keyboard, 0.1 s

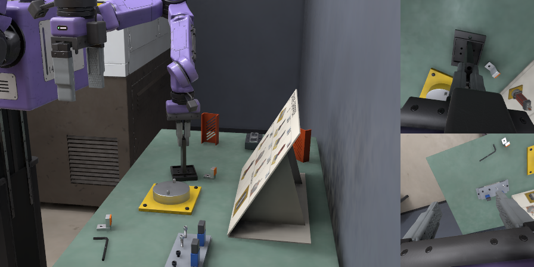R -207 195 855, 0 100 0, 28 0 96, 94. L -50 483 1401, 0 100 0, 99 0 14, 10. Base. Camera 593, 0 31 95, 100 0 0

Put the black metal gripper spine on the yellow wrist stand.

L> r6 x10
